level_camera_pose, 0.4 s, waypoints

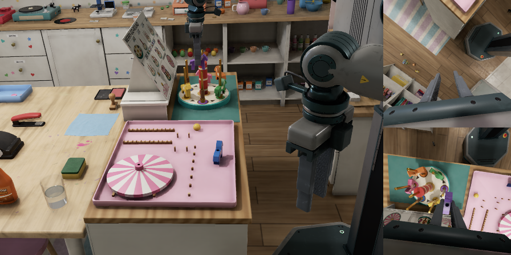R -3 585 1540, 0 100 0, -8 0 -100, 20. L 192 475 551, 0 100 0, 71 0 71, 42. Base. Camera 1570, -3 50 86, 100 5 0
R499646635500600500492500400020 L548619388500600500571500571042 B500500500

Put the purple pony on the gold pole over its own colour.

R502655639500600500493500400000
